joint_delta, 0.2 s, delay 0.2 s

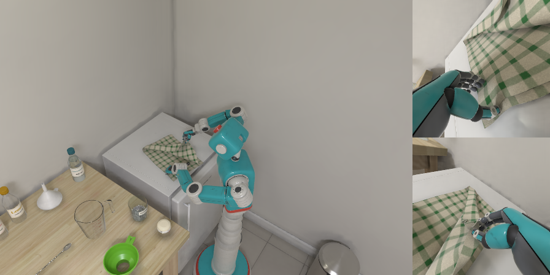R joints 67 131 -88 125 77 -21 60, 212 -389 107, 30 30 -91, 71 -71 0, 0, tips 10 29 81, 14 39 83, 3 39 82, -9 34 81, -18 35 72. L joints 69 -22 -91 57 49 -47 42, 300 -236 12, -11 -15 -98, -65 75 -4, 41, tips 10 -5 82, 14 -56 82, 3 -56 82, -8 -56 80, -18 -58 72. Torso joints 357. Camera 400 939 1322, -17 -73 -66, -98 18 5

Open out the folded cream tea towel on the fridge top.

R500501501501500499500499t500505498i500494498m500498499r500501500 L502510512505528508473493t500496500i500505501m500505501r500505500l500505500
